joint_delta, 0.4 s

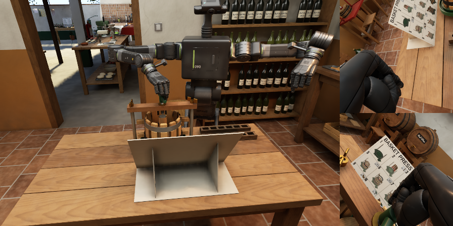R joints 95 68 -92 120 82 -36 13, 465 -165 298, 21 22 -95, 68 67 31, 0, tips 21 45 80, 19 39 121, 6 44 74, -10 40 66, -22 39 59. L joints 133 86 -114 105 110 -71 -21, 407 394 345, 0 0 -100, -77 64 -1, 0, tips 21 -44 80, 18 -48 125, 6 -43 74, -10 -40 67, -22 -39 59. Torso joints 299. Base. Camera 1318 5 664, -88 -16 -45, -17 99 -2

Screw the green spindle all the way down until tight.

R480583517481627503330500t500499500i498506503m500500500r500500500l500500501 L500501500500500500500500t500500501i500499500m500500500r500500500l500500500 B500500500
